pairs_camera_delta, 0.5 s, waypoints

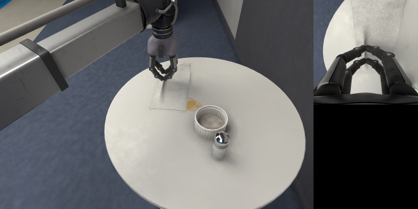R 25 -106 692, 6 66 75, 99 7 -14, 0, tips 18 -5 146, 18 5 147, -18 5 146, -18 -5 146. Camera 492, -10 -67 -74

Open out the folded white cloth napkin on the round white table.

position x=-4 y=+0 z=+1 rotation rx=-0.1 ry=-0.3 rz=+0.3 grip=+31 thumb thumb_x=+0 thumb_y=-19 thumb_z=+0 index index_x=+0 index_y=+19 index_z=+0 middle middle_x=+0 middle_y=+19 middle_z=+1 ring ring_x=+0 ring_y=-19 ring_z=+1
